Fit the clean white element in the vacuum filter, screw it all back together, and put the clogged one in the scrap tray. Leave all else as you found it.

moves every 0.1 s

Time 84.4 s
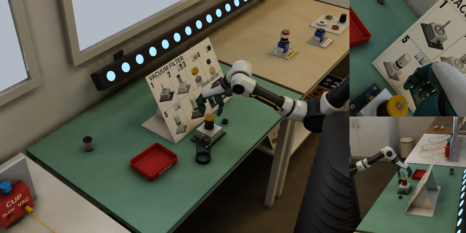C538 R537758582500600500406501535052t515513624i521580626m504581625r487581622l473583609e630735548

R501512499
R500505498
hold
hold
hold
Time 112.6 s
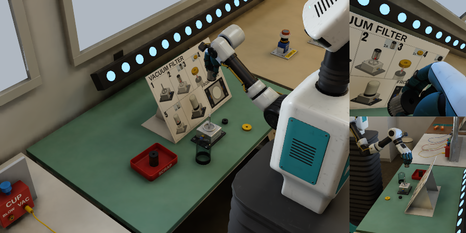C538 R538721601500600500465500594029t515525624i521570625m504569625r487563622l472566610e590713524

R499518479
R498531466
R498538459
R498541462
R498538472
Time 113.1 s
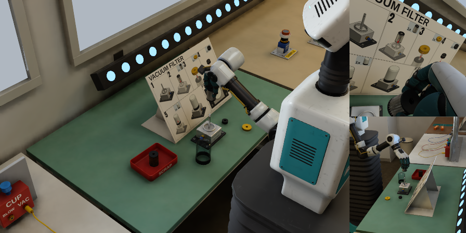C538 R537738585500600500465499594029t515525624i521570625m504569625r487563622l472566610e593724507

R499531486
R500524495
R500514499
hold
hold
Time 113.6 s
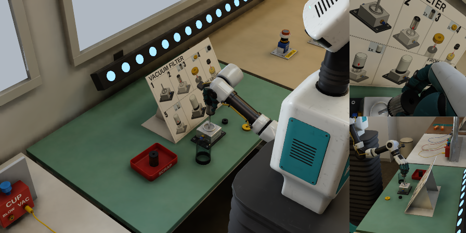C538 R537749582500600500465500594029t515525624i521570625m504569625r487563622l472566610e595726501

hold
R499502498
R498508498
R499514499
R500518499500501500500
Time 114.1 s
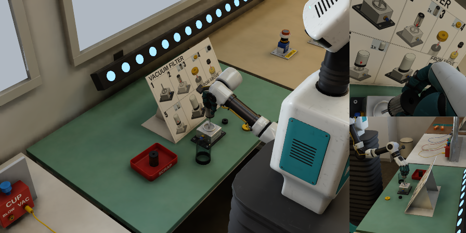C538 R536753582500600500465500594029t515525624i521570625m504569625r487563622l472566610e595727500

R500523499
R500527499
R500526499500500500500
R500522498
R499516498
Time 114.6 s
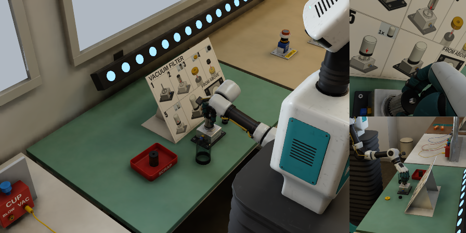C538 R536766582500600500465500594029t514525624i521570625m504569625r487563622l472566610e597728498

R500511498
R500506498
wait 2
Rt502512498i499492499m501496499
Rt501504500i500497500m500498500
Rt500499500i500501500m500501500r500501500l500501500
Rt500497500i500503500m500503500r500504500l500504500
